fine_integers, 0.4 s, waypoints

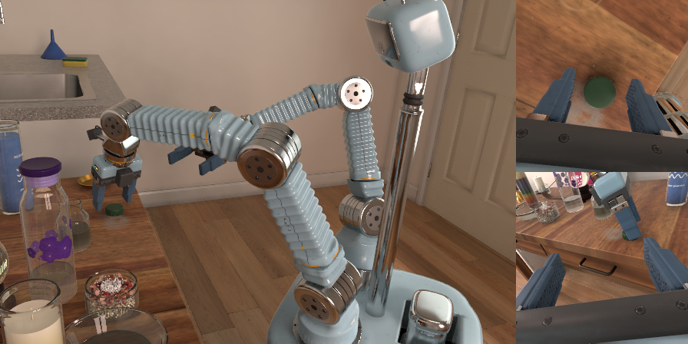R 465 110 872, 23 96 -17, 97 -23 0, 94. L 573 265 811, 31 -15 -94, -44 -90 0, 62. Camera -99 1082 1303, 34 -87 -37, -92 -38 6
46461,10980,87221,-15230,-11974,-12746,9400,57307,26517,81079,29385,-6743,5204,6200

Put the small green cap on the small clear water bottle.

46458,10981,87225,-15228,-11973,-12744,9400,57502,26389,79903,29392,-6729,5236,6200
